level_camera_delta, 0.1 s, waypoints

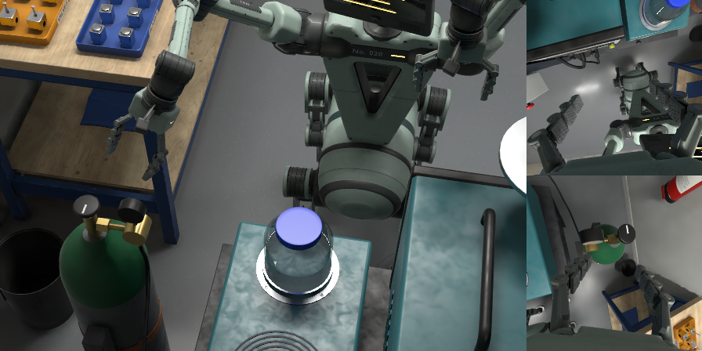R -297 1381 1102, -45 87 -22, -80 -28 53, 83. L 350 1266 1172, 0 100 0, -98 0 19, 116. Camera 2500, -1 79 61, 100 2 0

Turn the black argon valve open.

R479501493489523500500 L499500500
